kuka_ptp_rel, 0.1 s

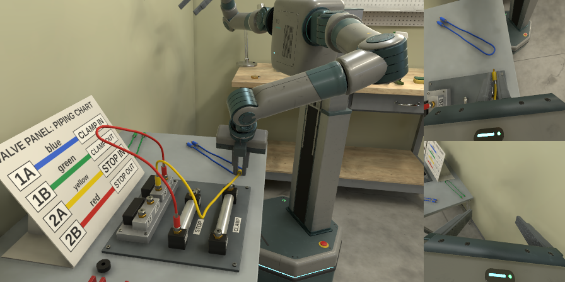R joints 7 82 51 138 -82 94 24, 423 -434 483, 76 14 -64, 30 -94 16, 128. L joints 83 73 -101 88 -65 76 -110, 505 473 76, -16 -41 -90, -88 47 -6, 13. Torso joints 783. Base. Camera 839 1250 549, -28 -87 -41, -95 30 0

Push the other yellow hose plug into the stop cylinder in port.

L: PTP_REL {A1 1.74, A2 0.70, A3 0.84, A4 1.99, A5 -4.73, A6 -0.14, A7 0.63}
L: GRIP(0.5)
